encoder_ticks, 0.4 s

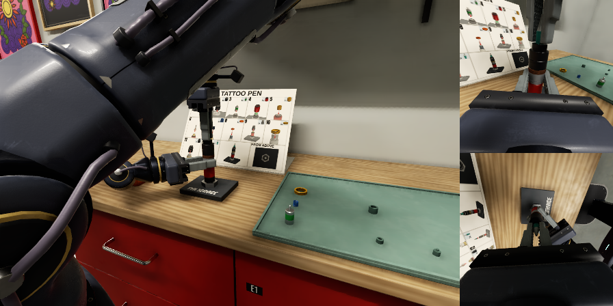R joints 9 50 49 75 -53 85 -56, 542 -99 161, 0 0 -100, -99 -17 0, 12. L joints 0 69 18 109 150 65 -29, 543 -100 86, 73 -68 0, -68 -73 0, 29. Torso joints 531. Base. Camera 16 -403 288, 87 40 -29, 41 -91 -3
2153,2617,2608,2900,1448,3018,1414,12,2047,2835,2257,3293,3749,2792,1719,29,531,0,0,2048

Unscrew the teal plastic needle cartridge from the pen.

2149,2614,2610,2891,1452,3029,1411,2,2048,2839,2255,3292,3749,2792,1719,0,531,0,0,2048
